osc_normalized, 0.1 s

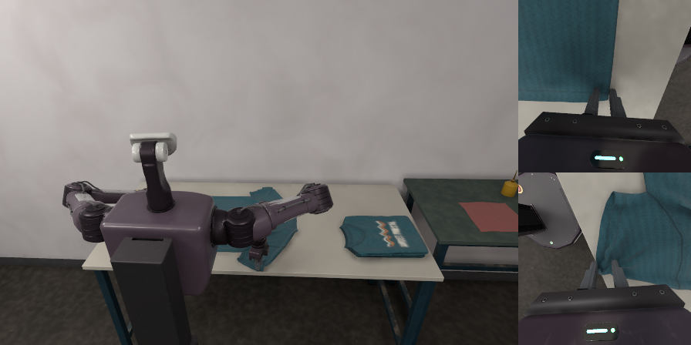R 358 -249 25, 0 0 -100, 97 -25 0, 25. L 453 227 17, 0 0 -100, -100 0 0, 18. Base. Camera -725 -360 1123, 86 8 -50, 8 -100 -3

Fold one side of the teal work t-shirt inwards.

[0.000, 0.000, -0.006, 0.000, 0.000, 0.000, 0.54, 0.001, 0.000, -0.012, 0.000, 0.000, 0.000, 0.68, 0.000, 0.000, 0.000]
